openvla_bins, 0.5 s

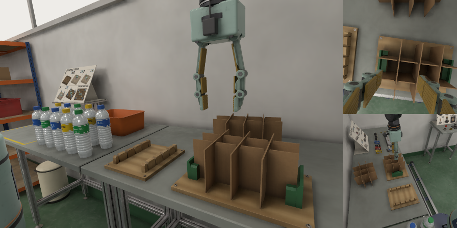R 134 -34 540, 7 98 20, 83 5 -55, 82. Camera 325, -7 -98 -20

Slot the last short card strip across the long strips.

129 90 117 128 128 128 228
